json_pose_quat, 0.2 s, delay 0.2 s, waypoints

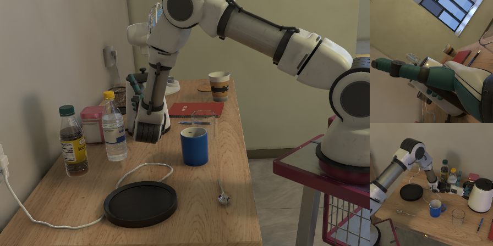R 374 -817 142, 4 -100 0, -100 -4 0, 25, tips 118 2 56, 20 41 116, 5 43 114, -11 42 110. Camera 1086 288 559, -60 -72 -36, -75 66 -7
{"arm": {"position": [0.374, -0.817, 0.142], "rotation": [0.490, 0.510, -0.490, 0.510], "gripper": 0.025, "thumb": [0.118, 0.002, 0.056], "index": [0.020, 0.041, 0.116], "middle": [0.005, 0.043, 0.114], "ring": [-0.011, 0.042, 0.110]}}

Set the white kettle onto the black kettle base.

{"arm": {"position": [0.390, -0.829, 0.142], "rotation": [0.465, 0.533, -0.465, 0.532], "thumb": [0.119, 0.002, 0.056], "index": [0.020, 0.041, 0.115]}}
